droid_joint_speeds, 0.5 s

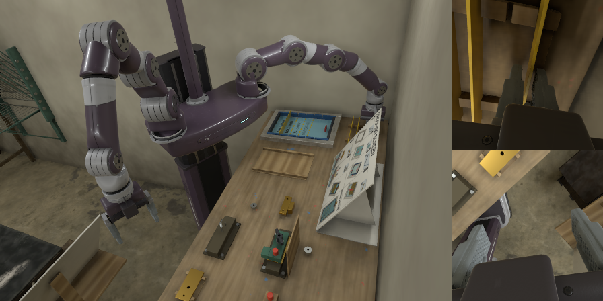R joints 43 23 11 113 0 34 -43, 322 -432 297, 0 0 -100, 0 -100 0, 94. L joints 65 82 18 37 0 44 56, 283 659 32, 0 0 -100, 86 50 -1, 14. Torso joints 892. Base. Camera 956 -471 904, -71 39 -59, 57 81 -15

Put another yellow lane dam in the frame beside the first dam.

[0.00, 0.00, 0.00, 0.00, 0.00, 0.00, 0.00, 0.00, -0.01, 0.03, -0.03, -0.02, 0.00, 0.02, 0.03, 0.85, 0.000, 0.000, 0.000, 0.000]
